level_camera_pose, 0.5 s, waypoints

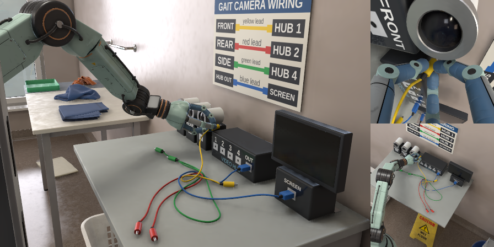R 84 326 1059, 93 35 10, 36 -85 -40, 10, tips 0 -14 146, 9 5 144, -12 8 146. Base. Camera 427, 0 29 96, 100 0 0
R521582515593535510536415460010t500500500i500500500m500500500 B500500500

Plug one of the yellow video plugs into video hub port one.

R521582515593535510536415460000t500502499m502497499
